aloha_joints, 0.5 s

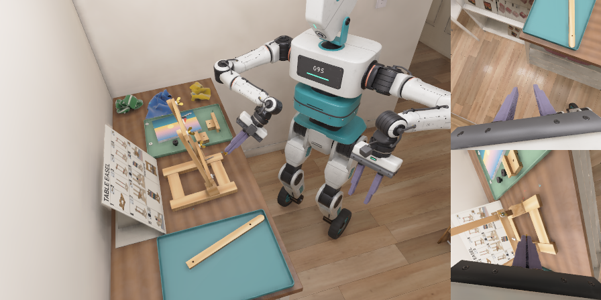R joints 87 23 -96 109 42 -106 -130, 548 -148 136, 64 -38 -67, -27 70 -66, 3. L joints 117 70 -104 103 94 -86 30, 490 381 208, 26 -1 -97, -4 -100 0, 42. Torso joints 383. Base. Camera 1194 553 1042, -48 -54 -69, -69 72 -9
[2.040, 1.221, -1.822, 1.796, 1.633, -1.497, 0.522, 0.33, 1.519, 0.406, -1.669, 1.898, 0.727, -1.844, -2.265, 0.02, 0.383, 0.000, 0.000, 0.000]

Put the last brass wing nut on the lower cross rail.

[2.040, 1.221, -1.821, 1.796, 1.634, -1.496, 0.522, 0.33, 1.524, 0.140, -1.899, 1.647, 0.493, -1.855, -2.344, 0.03, 0.383, 0.000, 0.000, 0.000]
